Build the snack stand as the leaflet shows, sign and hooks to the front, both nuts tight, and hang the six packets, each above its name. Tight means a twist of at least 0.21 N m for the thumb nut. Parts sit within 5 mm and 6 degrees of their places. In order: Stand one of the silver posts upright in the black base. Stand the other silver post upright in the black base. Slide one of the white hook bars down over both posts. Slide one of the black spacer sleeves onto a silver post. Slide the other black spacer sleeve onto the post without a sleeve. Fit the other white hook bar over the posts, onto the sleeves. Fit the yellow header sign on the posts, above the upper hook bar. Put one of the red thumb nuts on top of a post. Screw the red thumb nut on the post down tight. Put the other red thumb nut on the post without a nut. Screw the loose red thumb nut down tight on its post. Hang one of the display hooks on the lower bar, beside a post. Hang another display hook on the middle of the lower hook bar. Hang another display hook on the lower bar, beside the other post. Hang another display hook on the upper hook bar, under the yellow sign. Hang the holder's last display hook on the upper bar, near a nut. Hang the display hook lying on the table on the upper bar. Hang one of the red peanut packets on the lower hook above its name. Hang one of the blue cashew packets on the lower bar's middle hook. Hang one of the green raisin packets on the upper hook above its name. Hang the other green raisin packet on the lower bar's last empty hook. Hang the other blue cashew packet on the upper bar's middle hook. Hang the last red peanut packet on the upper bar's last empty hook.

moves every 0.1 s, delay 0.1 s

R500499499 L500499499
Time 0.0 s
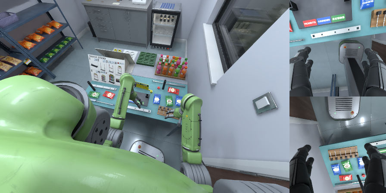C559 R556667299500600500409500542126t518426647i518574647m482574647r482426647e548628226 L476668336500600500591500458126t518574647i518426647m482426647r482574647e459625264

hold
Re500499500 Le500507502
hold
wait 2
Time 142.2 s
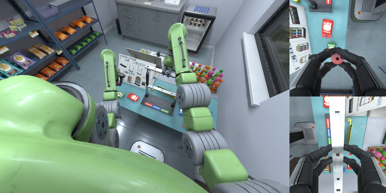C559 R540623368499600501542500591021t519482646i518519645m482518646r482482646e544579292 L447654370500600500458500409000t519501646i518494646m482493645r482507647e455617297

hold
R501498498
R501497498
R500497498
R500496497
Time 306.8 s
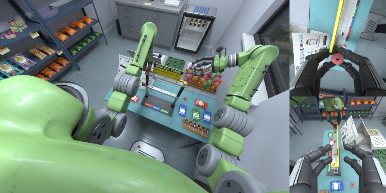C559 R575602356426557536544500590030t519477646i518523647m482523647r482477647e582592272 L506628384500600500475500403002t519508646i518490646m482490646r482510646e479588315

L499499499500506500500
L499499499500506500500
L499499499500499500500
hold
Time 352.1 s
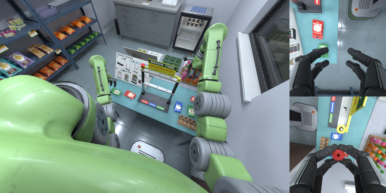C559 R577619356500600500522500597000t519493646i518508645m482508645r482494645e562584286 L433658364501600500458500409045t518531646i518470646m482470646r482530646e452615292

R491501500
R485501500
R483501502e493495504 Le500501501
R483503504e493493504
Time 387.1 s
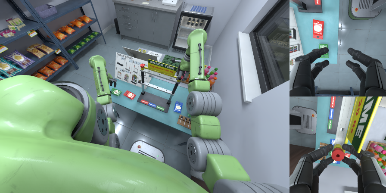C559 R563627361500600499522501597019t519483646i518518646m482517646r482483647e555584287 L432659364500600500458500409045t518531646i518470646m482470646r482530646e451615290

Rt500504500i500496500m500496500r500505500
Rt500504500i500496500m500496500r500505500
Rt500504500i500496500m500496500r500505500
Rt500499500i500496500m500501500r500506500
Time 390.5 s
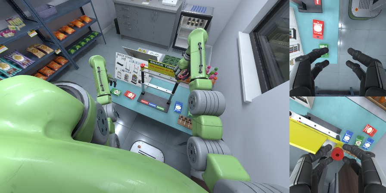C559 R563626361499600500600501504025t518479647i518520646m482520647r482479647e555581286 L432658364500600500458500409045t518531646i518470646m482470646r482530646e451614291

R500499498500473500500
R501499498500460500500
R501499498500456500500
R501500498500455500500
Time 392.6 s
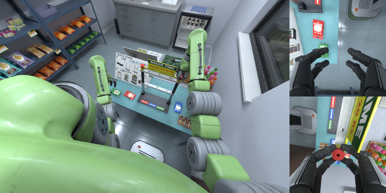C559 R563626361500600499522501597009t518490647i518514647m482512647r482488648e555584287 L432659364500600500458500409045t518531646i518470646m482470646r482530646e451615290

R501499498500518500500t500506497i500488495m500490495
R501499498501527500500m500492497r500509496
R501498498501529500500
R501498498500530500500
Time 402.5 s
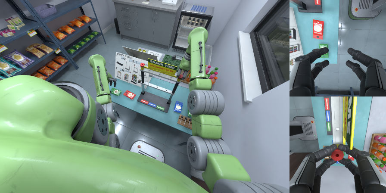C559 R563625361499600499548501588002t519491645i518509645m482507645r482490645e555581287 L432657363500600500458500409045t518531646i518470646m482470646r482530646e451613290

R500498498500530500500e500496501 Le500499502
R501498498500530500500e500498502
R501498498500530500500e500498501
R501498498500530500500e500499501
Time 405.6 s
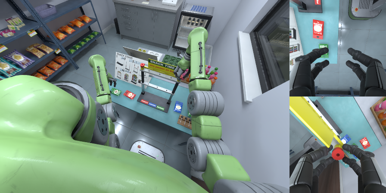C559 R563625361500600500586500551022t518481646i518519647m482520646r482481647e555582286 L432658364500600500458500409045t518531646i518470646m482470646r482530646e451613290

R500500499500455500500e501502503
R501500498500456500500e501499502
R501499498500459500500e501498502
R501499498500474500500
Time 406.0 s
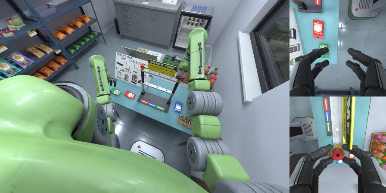C559 R563626361500600500538500593022t518481646i518519647m482519646r482481647e555583287 L432658364500600500458500409045t518531646i518470646m482470646r482530646e451614290

R500499498500490500500
hold
hold
R501499498
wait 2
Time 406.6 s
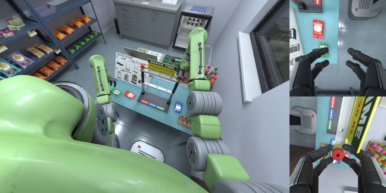C559 R563625361500600500523500597022t518481646i518519647m482519646r482481647e555584287 L432658364500600500458500409045t518531646i518470646m482470646r482530646e451614290

R501500498
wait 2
R501499498
hold
Rt500505500i500495500m500496500r500505500
hold
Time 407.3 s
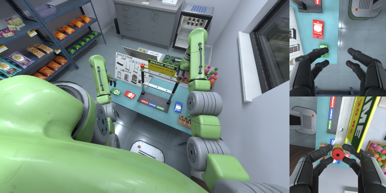C559 R563626361500600500523500597022t518481646i518519647m482519646r482481647e555584287 L432658364500600500458500409045t518531646i518470646m482470646r482530646e451614290

Rt500505500i500495500m500496500r500505500
Rt500505500i500495500m500496500r500506500
Rt500505500i500495500m500496500r500506500
Rt500505500i500497500m500496500r500506500
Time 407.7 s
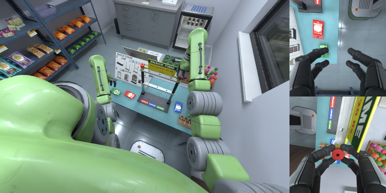C559 R563626361500600500523500597010t518488647i518514647m482514646r482487647e555584287 L432658364500600500458500409045t518531646i518470646m482470646r482530646e451614290

Rt500499499i500500499m500495500r500501499
Rt500502499i500495498m500497499r500504498
R501500498500506500500t500506497i500488495m500492496r500510495
R501500498500518500500t500509497i500487495m500491496r500513495
R501499498500526500500
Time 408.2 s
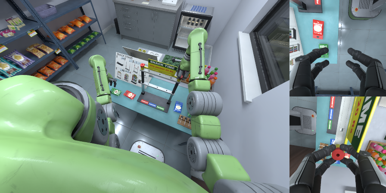C559 R563626361500600499526501597007t518489646i518512647m482512646r482489647e555583287 L432658364500600500458500409045t518531646i518470646m482470646r482530646e451614290

R501498497500529500500i500490496r500510496
R501498497500530500500m500491496
R500498497501530500500e500496500
R501498498501530500500e500501501
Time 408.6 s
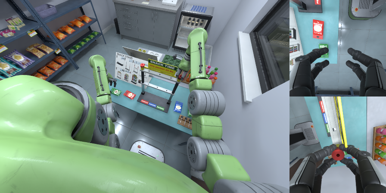C559 R563626361499600499562501578005t519490646i518511646m482512646r482491646e555580286 L432658364500600500458500409045t518531646i518470646m482470646r482530646e451614290

R501498498500529500500e501500502
R501498498500529500500e501499503
R501498498500529500500e500500502
R501498498500530500500e501499502
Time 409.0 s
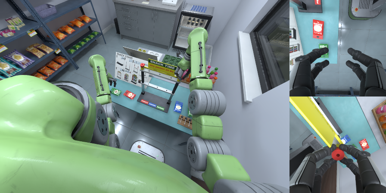C559 R563625361499600500589501545005t519490646i518511646m482511646r482491646e555580286 L432658363500600500458500409045t518531646i518470646m482470646r482530646e451613290

R502498498500530500500e501499502
R502498498500523500500e501499502
R501498498500511500500
Rt500509496i500488495m500489495r500512495
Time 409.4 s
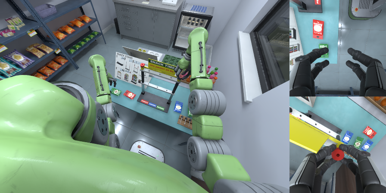C559 R563625361499600500600501507005t519490646i518511646m482511646r482491646e556580286 L432657363500600500458500409045t518531646i518470646m482470646r482530646e451613290

Rt500508497i500489496m500490496r500511496
Ri500490496m500491496r500510496
R501498497t500504498i500495498m500496498r500505498
Rt499500500i500500499m500500501r500500499
Rt500499500i500501500m500501500r500499500
Rt500498500i500502500m500502500r500499500
Rt500498500i500502500r500498500
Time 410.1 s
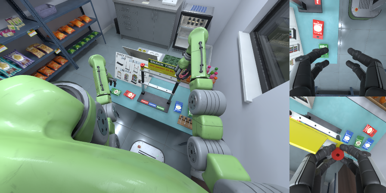C559 R563625361499600500600501504008t519488647i518513646m482513646r482489647e555580286 L432657363500600500458500409045t518531646i518470646m482470646r482530646e451613290

R501499498t500498500i500503500m500503500
Rt499493499i500506500m500506500r500492499
Rt499493499i500505500m500504500
Rm500503500r500495500
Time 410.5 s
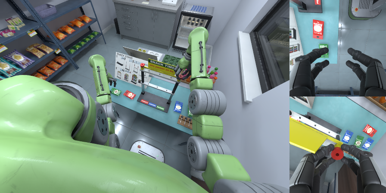C559 R563625361499600500600501504018t519483646i518517646m482517646r482484646e555580286 L432657364500600500458500409045t518531646i518470646m482470646r482530646e451613290

Rt500499500
R500500498501491500500
R500500498501474500500
R500499498500460500500
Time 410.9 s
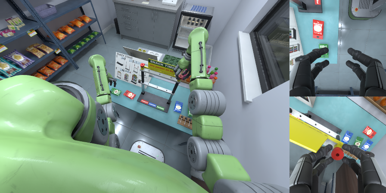C559 R563625361499600500599501514023t518480646i518519647m482518646r482481647e555580286 L432657364500600500458500409045t518531646i518470646m482470646r482530646e451613290

R500499498500456500500
R501500498500456500500
R501500498500456500500e501502502
R501500498500455500500e501500502
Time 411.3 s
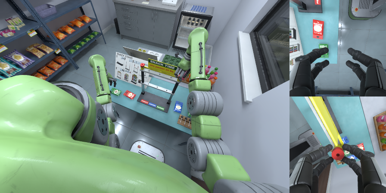C559 R563625361499600500571501570023t518481646i518519647m482518646r482481647e555583287 L432657364500600500458500409045t518531646i518470646m482470646r482530646e451613290

R501500498500455500500e500500501
R500500498500465500500
R500499498500483500500
hold
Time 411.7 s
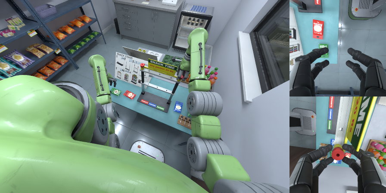C559 R563626361500600500524501597023t518481646i518519647m482518646r482481647e555584287 L432658364500600500458500409045t518531646i518470646m482470646r482530646e451614290

R501499498
hold
Rt500504500i500495500m500496500r500505500
hold
Rt500504500i500495500m500496500r500505500
Rt500504500i500495500m500496500r500505500
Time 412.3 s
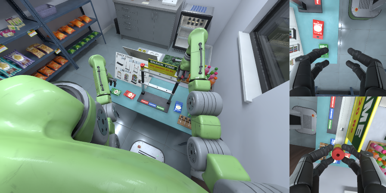C559 R564626361500600499523501597017t518483646i518516647m482516646r482484647e555584287 L432658364500600500458500409045t518531646i518470646m482470646r482530646e451614290

Rt500504500i500495500m500496500r500505500
Rt500502500i500495500m500496500r500505500
Rt500499500i500494500m500495500r500505500
Ri500493499m500495500r500506500
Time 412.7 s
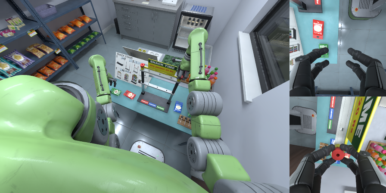C559 R564626361500600499523501597010t518486647i518513647m482513647r482489647e555584287 L432658364500600500458500409045t518531646i518470646m482470646r482530646e451614290

R501499498500506500500t500499500i500493499m500494500r500506500
R500499498500518500500i500493499m500494500r500506499
R500499498500527500500t500503499i500494497m500496498r500506497
R500500498500529500500t500508497i500489494m500490495r500512494
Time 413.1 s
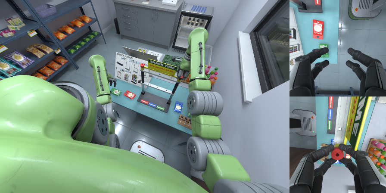C559 R564625361500600499534501594009t518484647i518509648m482509648r482491648e555582287 L432658364500600500458500409045t518531646i518470646m482470646r482530646e451614290

R500499498501529500500t500511496i500484492m500485492r500517491
R500498498501530500500t500510496i500483492m500485492r500518491
R500498498500530500500e501499501 Le500499501
R500498498500530500500e501502502
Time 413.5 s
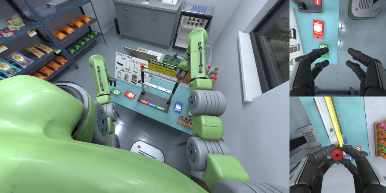C559 R563626361500600500570500571002t519489645i518507646m482506646r482493647e555580286 L432658363500600500458500409045t518531646i518470646m482470646r482530646e451613290

R500498498501530500500m500487494e501501501
R500499498501530500500e501501501
R500499498500529500500e501499502
R500498498500529500500e501499503
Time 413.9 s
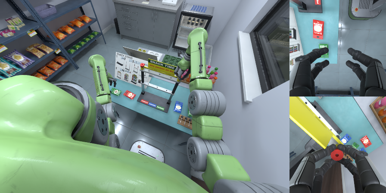C559 R563625361500600500594500534001t519490645i518507646m482506646r482493647e555580286 L432657363500600500458500409045t518531646i518470646m482470646r482530646e451613290

R500498498500523500500
R500499498500512500500
hold
hold
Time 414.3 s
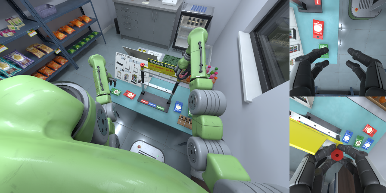C559 R563625361500600500600500503001t519490645i518507646m482506646r482493647e555579286 L432657364500600500458500409045t518531646i518470646m482470646r482530646e451613290

hold
hold
R500498499
hold
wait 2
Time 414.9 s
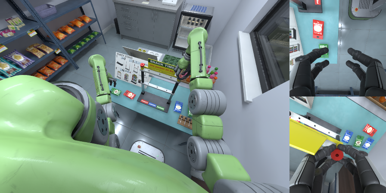C559 R563625361500600500600500503001t519490645i518507646m482506646r482493647e555579286 L432657364500600500458500409045t518531646i518470646m482470646r482530646e451613290

Rt499506498i500486494m500489495r500515493
Rt499500500i500496497m500498498r500504497
Rt499494501i500508499m500509500r500493499
Rt500492501i500511500m500512501r500489500
Rt500491501i500512500m500513501r500488500
Ri500510501m500511501r500489501
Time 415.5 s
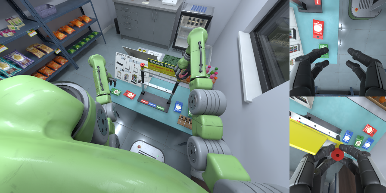C559 R563625361500600500600500503012t518485646i518513646m482512646r482488646e555579286 L432657364500600500458500409045t518531646i518470646m482470646r482530646e451613290

Rt500499500i500504500m500504500r500496500
Ri500499500m500499500r500500501
R501500498500490500500i500498500m500498500r500502500
R500499498500473500500
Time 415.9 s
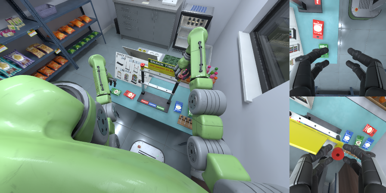C559 R563625361500600500600500503024t519480646i518521646m482521647r482479647e555579286 L432657364500600500458500409045t518531646i518470646m482470646r482530646e451613290

R500499497500460500500
R500499497500455500500
R500499498500455501500
R501500499500455501500
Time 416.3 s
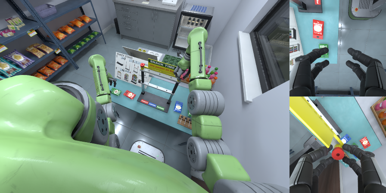C559 R563625361500600500586500551023t519481646i518519647m482519647r482481647e555582286 L432657364500600500458500409045t518531646i518470646m482470646r482530646e451613290

R501499499500455500500
R501499498500456500500e500500501
R500499498501465500500e500498500
R500499497500483500500e501500500
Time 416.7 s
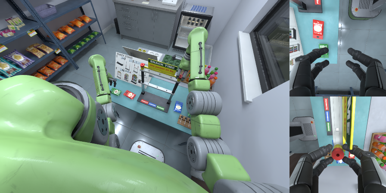C559 R563625361500600499537501593023t519481646i518519647m482519647r482481647e555584287 L432658364500600500458500409045t518531646i518470646m482470646r482530646e451613290

R500499497500495500500e501501502
hold
hold
hold
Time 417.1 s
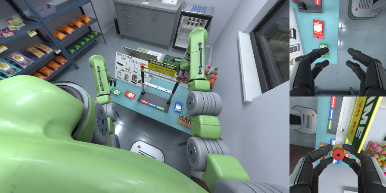C559 R563625361500600500522501598023t519481646i518519647m482519647r482481647e555584287 L432658364500600500458500409045t518531646i518470646m482470646r482530646e451613290

hold
Rt500502500i500497500m500497500r500503500
Rt500505500i500495500m500495500r500505500
Rm500495500r500505500
Rt500504500i500495500m500495500r500505500
Rt500504500i500495500m500495500r500505500
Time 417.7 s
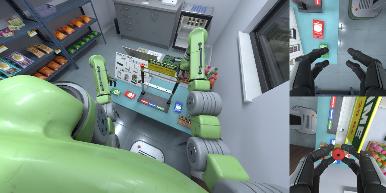C559 R563625361500600500522501598015t519485646i518515647m482516647r482485647e555584287 L432658364500600500458500409045t518531646i518470646m482470646r482530646e451613290

Rt500504500i500495500m500495500r500505500
Rt500504501i500500499m500494500r500501500
R501500498t500505500i500501499m500500499
Rt500502499i500494498m500495498r500507498
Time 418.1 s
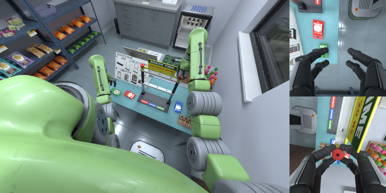C559 R563625361500600500522501598008t519489647i518513647m482512647r482487648e555584287 L432658364500600500458500409045t518531646i518470646m482470646r482530646e451613290

Rt500505497i500487496m500489495r500513495
Rt500507496i500483494m500484493r500515493
Rt500506497i500488496m500488495r500512495
Ri500490496m500490496
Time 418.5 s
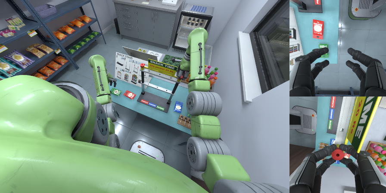C559 R563626361500600499522501598004t519491646i518510646m482510646r482489647e555584287 L432658364500600500458500409045t518531646i518470646m482470646r482530646e451613290

Rr500512495
R500499498500502500500
R500499498500512500500
R500499498500523500500
R501499498500529500500
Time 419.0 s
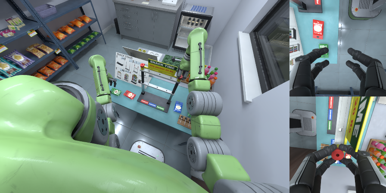C559 R563625361500600499533501594004t519491646i518510646m482510646r482489647e555583287 L432658364500600500458500409045t518531646i518470646m482470646r482530646e451613290

R501499498500530500500
R501499498501530500500
R501499498501530500500e500497500
R501499497500530500500e501502502
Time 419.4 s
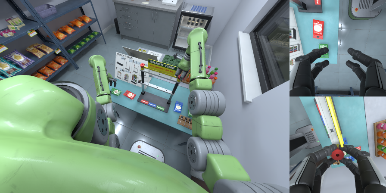C559 R563626361500600500570500571004t519491646i518510646m482510646r482489647e555580286 L432658364500600500458500409045t518531646i518470646m482470646r482530646e451613290

R501499498500530500500e501501502
R501499498500530500500e500500502
R501499498500530500500e500500502
R500499498500530500500
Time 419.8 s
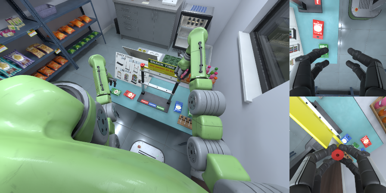C559 R563625361499600500594501534004t519491646i518510646m482510646r482489647e555580286 L432657364500600500458500409045t518531646i518470646m482470646r482530646e451613290

R500499498500527500500
R501499498500517500500
hold
hold
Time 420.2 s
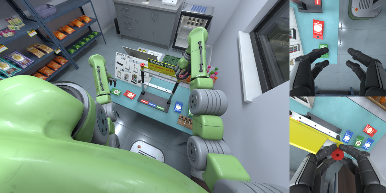C559 R563625361499600500600501504004t519491646i518510646m482510646r482489647e555578286 L432657364500600500458500409045t518531646i518470646m482470646r482530646e451613290

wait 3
R501500497
hold
R501500498500501500500
hold
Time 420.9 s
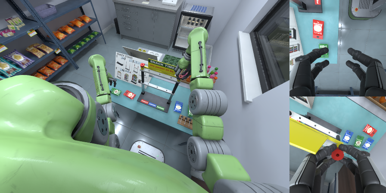C559 R563625361499600500600501504004t519491646i518510646m482510646r482489647e555578285 L432657364500600500458500409045t518531646i518470646m482470646r482530646e451613290

hold
Rt499503499i500495499m500495498r500506498
Rt500500501i500499500m500499500r500501500
Rt500499500i500501500m500501500r500499500
Rt500498500i500502500m500502500r500499500
Rt500498499i500502499r500498499
Rt500497500i500503500m500503500r500497500
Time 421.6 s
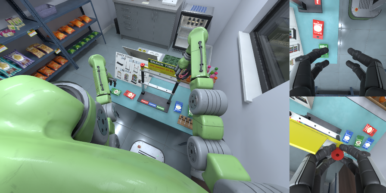C559 R563625361500600500600500503007t519489646i518512647m482512647r482487647e555578286 L432657364500600500458500409045t518531646i518470646m482470646r482530646e451613290

Rt500493500i500507500m500507500r500493500
Rt499492500r500494500
Rt499495500i500504500r500497500
hold
